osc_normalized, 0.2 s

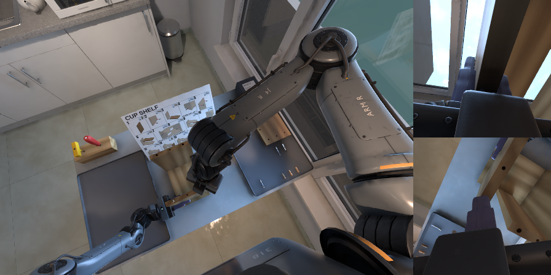R 249 -22 342, -17 19 -97, 77 64 -1, 0. L 248 59 126, 0 -100 2, 100 0 0, 20. Base. Camera 209 -22 960, 30 -13 -94, -40 -92 0

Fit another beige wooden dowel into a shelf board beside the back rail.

[0.000, 0.000, -0.027, 0.000, 0.000, 0.000, 0.99, 0.000, 0.000, 0.000, 0.000, 0.000, 0.000, 1.00, 0.000, 0.000, 0.000]
